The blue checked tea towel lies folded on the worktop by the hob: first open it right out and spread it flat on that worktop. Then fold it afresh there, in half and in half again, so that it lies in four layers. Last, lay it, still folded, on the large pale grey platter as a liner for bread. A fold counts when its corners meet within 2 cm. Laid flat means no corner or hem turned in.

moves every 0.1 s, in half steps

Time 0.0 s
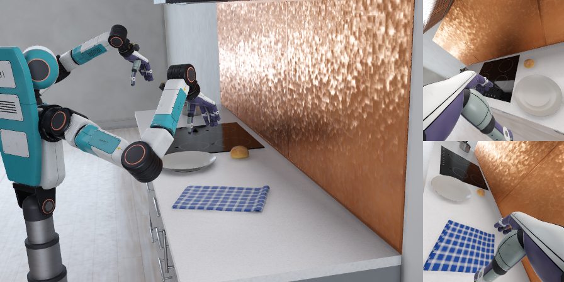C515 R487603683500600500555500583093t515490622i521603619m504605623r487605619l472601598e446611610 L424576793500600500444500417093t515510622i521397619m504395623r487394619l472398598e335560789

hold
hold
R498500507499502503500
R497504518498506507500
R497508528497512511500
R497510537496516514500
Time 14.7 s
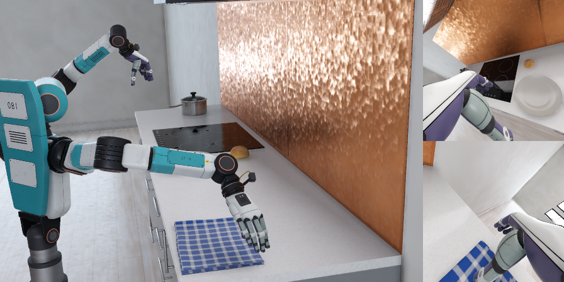C515 R524662579508599494545490411093t515490622i521603619m504605623r487605619l472602598e427601597 L424576793500600500444500417093t515510622i521397619m504395623r487394619l472398598e342573781

R484494509508512510500e504516499
R489492510507510508500e506512500
R492494507506506506500e504510501
R495498504504504505500e503506501
R496498501
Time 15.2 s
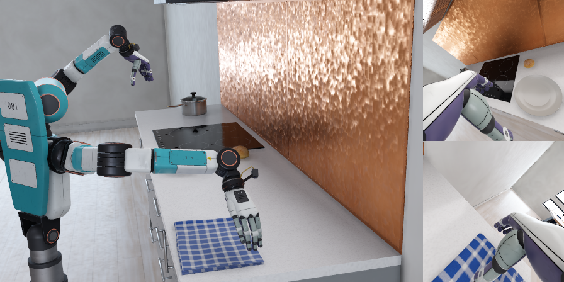C515 R521661581500600500537500407093t515490622i521603619m504605623r487605619l472602598e429604597 L424576793500600500444500417093t515510622i521397619m504395623r487394619l472398598e342574781

hold
hold
hold
hold
Ri499500500m499493500r500498501
Ri497500500m499474498r500479503l500492504
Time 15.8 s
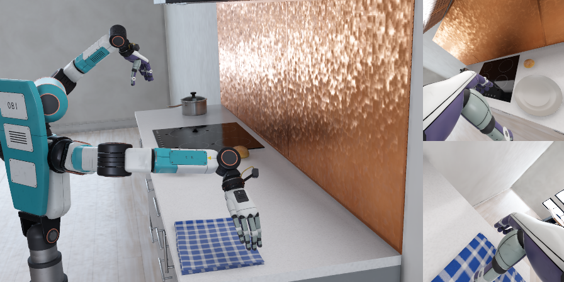C515 R520661581500600500536500407093t515490622i521603619m504600623r488604620l472601599e429604597 L424576793500600500444500417093t515510622i521397619m504395623r487394619l472398598e342573781

Ri495500500m500449485r500454495l502470507
Rm502445470r503437471l507443492
Rr504452462l509444472
Ri499500500m502483479r503477470l509467471
Rm501494489r501492482l504488479
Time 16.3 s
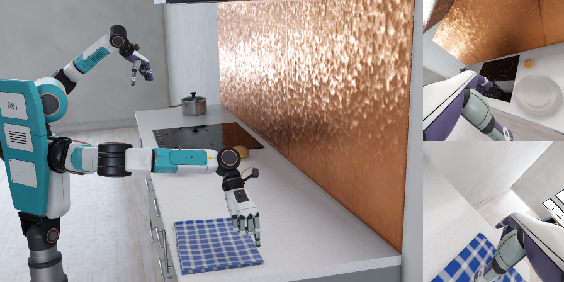C515 R520660581500600500536500407066t515490622i516603619m506538591r491534586l480535578e429604597 L424576793500600500444500417093t515510622i521397619m504395623r487394619l472398598e342573781

hold
R500500500t500502500i500498501m500499497r500498494l501498495
R500502500t500506500i500495502m500499499
R503504501t500509500i499493502
R503504501500502500500t500510499i499491502
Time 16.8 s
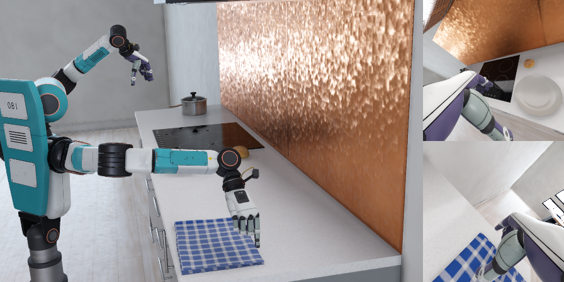C515 R521661581500600500536500407054t515498622i515597620m506536587r491531578l481532571e429604597 L424576793500600500444500417093t515510622i521397619m504395623r487394619l472398598e342573781

R502504499t500510499i500490502
R502504499500502500500t500510500i500490502
R502504499t500510500
R502504499500502500500t500509500i500493501
R502504499t500507500i500492500
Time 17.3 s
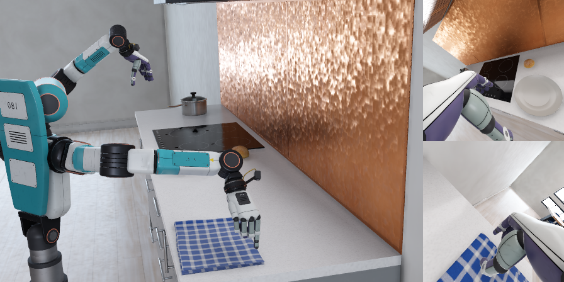C515 R522662581500600500534500406034t515512622i515585623m506536587r491531578l481532571e430605598 L424576793500600500444500417093t515510622i521397619m504395623r487394619l472398598e342573781

R501504502500502500500t500505500i500495500
R500504500t500504500i500496500
R502504499500502500500
R502504499t500502500i500489500m500500499r500500498l501500498
R503504501500502500500t500496500i500498500m500501500r500500499l501501500
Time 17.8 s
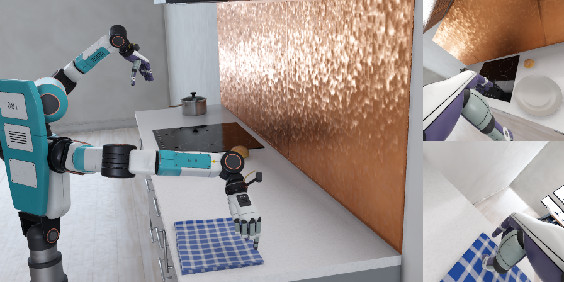C515 R522664581500600500533500405022t515518622i515573623m506536586r491531577l481532570e431606598 L425576793500600500444500417093t515510622i521397619m504395623r487394619l472398598e342573781

R503504501499504498500t500499500i499500500m500500501
R502504499t500502500i500503500m500500501r500500501
R502504499
R502504499500502500500l501500500
R503504501
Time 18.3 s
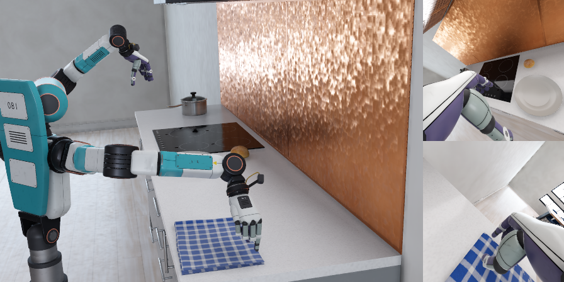C515 R523665581500600500530500405022t515519622i515576623m506537587r491531579l481532571e432606599 L424576793500600500444500417093t515510622i521397619m504395623r487394619l472398598e342573781

R503504501500502500500
R502504499
R500504500502502499500
R500506500
R502508499500502500500
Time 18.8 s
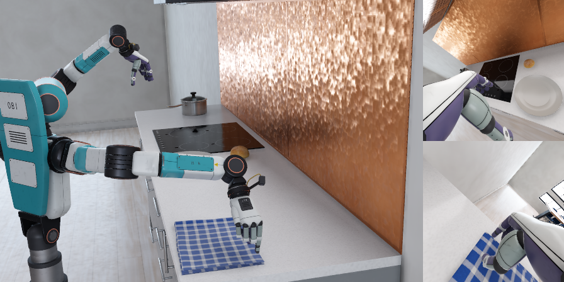C515 R523667582501600501529500404022t515519622i515576623m506537587r491531579l482532570e433607599 L424576793500600500444500417093t515510622i521397619m504395623r487394619l472398598e342573781

R502514499
R500526500
R500530500
R500520500
hold
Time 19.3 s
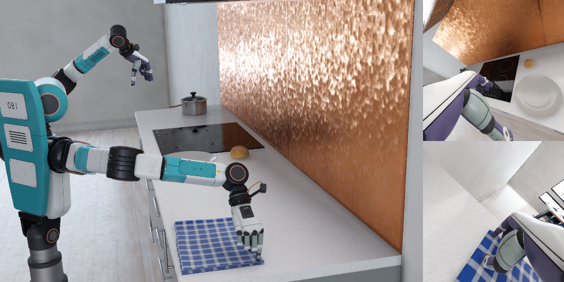C515 R524673582500600500528500404022t515519622i515576623m506537587r491531579l482532570e435608600 L425576793500600500444500417093t515510622i521397619m504395623r487394619l472398598e342573781

hold
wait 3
R498502501
R498504501
R500504500
R500504500
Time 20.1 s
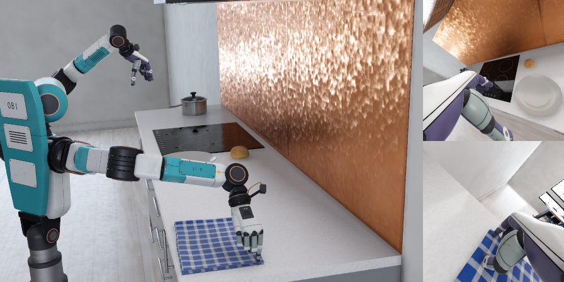C515 R524673582500600500528500404022t515519622i515576623m506537587r491531579l482532570e435609600 L424576793500600500444500417093t515510622i521397619m504395623r487394619l472398598e342573781

R500506500i499500500
Rt500502500i500497500
Rt500505500i500493500
R500506500t500508500i500492500
Rt500510500i500492499
Rt501507499i501489499m500500499r500500499
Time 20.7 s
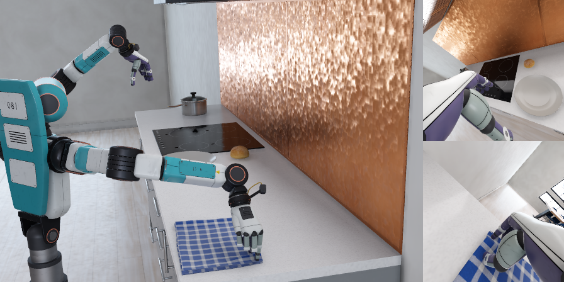C515 R524673582501600500528500404014t515524622i515570623m506536587r491531579l482532570e435609600 L424576793500600500444500417093t515510622i521397619m504395623r487394619l472398598e342573781

Rt502517494i503478495m500498496r500499496l501499497
R499508498t503527489i505470490l502499496
Rt503527489i505472489m500498496r500499496
Rt501516495i503484494m500498496r500499496l502500496
R501504502t500510498i501489496m500498496r500499496l501499496
